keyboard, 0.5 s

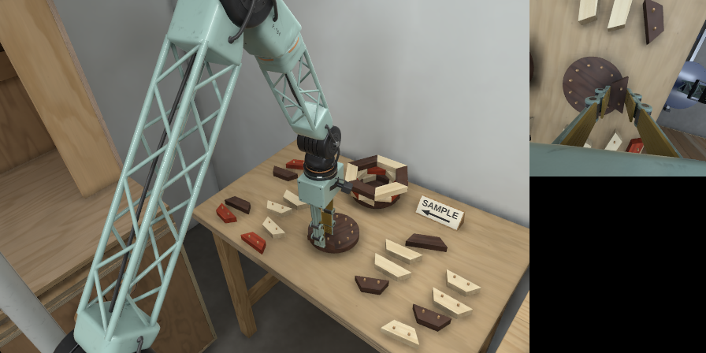R 71 859 827, 0 100 -1, -58 -1 -82, 37. Base. Camera 927, -8 60 80, 99 13 0

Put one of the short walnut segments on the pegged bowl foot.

> f8 w1 z16
